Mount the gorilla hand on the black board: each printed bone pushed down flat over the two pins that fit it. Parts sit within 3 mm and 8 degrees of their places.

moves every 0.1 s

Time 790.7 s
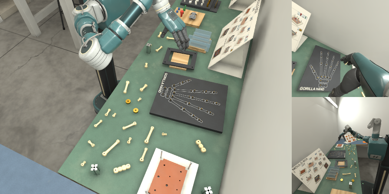C553 R532641427500600500579500438096t515488623i521606624m504606625r487607622l472604602e454633399

R500500502
B502501506
B505504520
B510507539
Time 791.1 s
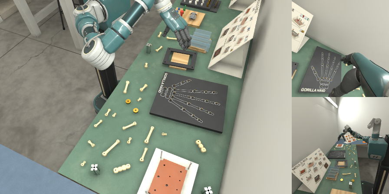C553 R536641430500600500581500441096t515488623i521606624m504606625r487607622l472604602e458633399

R502500502 B514510555
B517512564
B517512563
B514510553
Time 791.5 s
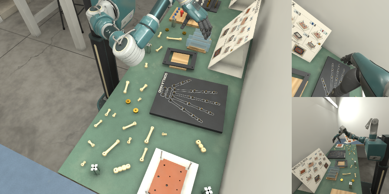C553 R557641445500600500589500454096t515488623i521606624m504606625r487607622l472604602e485633404

B509507536
B504503516
hold
hold
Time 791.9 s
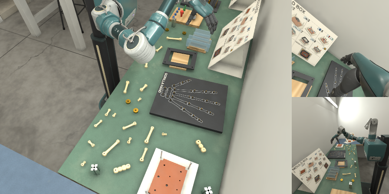C553 R563640453500600500592500460096t515488623i521606624m504606625r487607622l472604602e495633406

hold
hold
hold
hold
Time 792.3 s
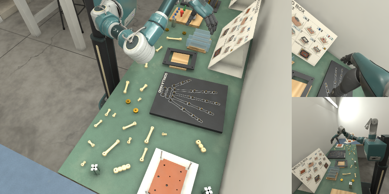C553 R564641453500600500591500460096t515488623i521606624m504606625r487607622l472604602e495633406

hold
hold
Rm500499500
Ri498500500m500485500r500492501l500499501
Ri496500500m500453485r500462496l502480507
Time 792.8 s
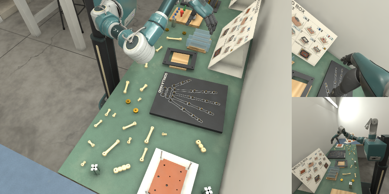C553 R563641453500600500591500460096t515488623i520606624m504595625r487600622l472603603e495633406

Ri495500500m501446465r502438470l505448498
Rm502461454r502449450l507439471
Ri498500500m502484466r503477453l505462452
Rm501496484l502489465
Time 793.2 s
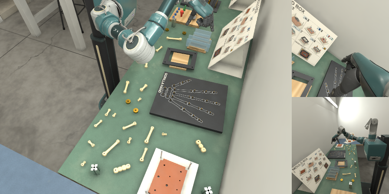C553 R563641453500600500591500460071t515488623i516605624m506544577r490540570l479538568e495633406

Rl500501484
Rr500500498
R500500502
R500501503502500500500l500500499
